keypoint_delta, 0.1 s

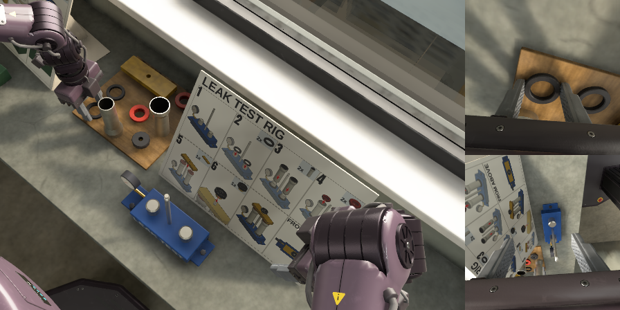R 158 636 162, -26 94 21, -64 0 -77, 75. L -261 946 586, 15 99 -8, 43 0 90, 46. Base. Camera 970, 9 89 44, 100 -10 0

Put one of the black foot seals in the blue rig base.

R500500500 L501481500497500492506501509 B500500500
